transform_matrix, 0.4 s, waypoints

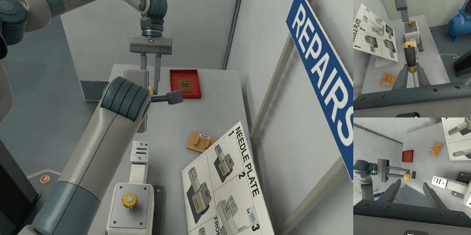R 521 144 337, -17 69 -70, 17 -68 -71, 77. L 489 280 239, 16 -65 -74, -97 -23 0, 27. Base. Camera 724 -343 870, -15 64 -75, 96 27 4
right matrix: 0.972 0.168 -0.165 0.521 0.235 -0.682 0.692 0.144 0.003 -0.712 -0.702 0.337; gripper: 0.077
left matrix: 0.173 -0.972 0.158 0.489 -0.723 -0.234 -0.650 0.280 0.669 -0.002 -0.744 0.239; gripper: 0.027
base: 0.000 0.000 0.000

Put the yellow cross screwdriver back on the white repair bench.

right matrix: 0.972 0.166 -0.165 0.538 0.234 -0.684 0.691 0.087 0.001 -0.710 -0.704 0.352; gripper: 0.088
left matrix: 0.184 -0.969 0.164 0.488 -0.726 -0.247 -0.642 0.280 0.663 -0.001 -0.749 0.240; gripper: 0.000
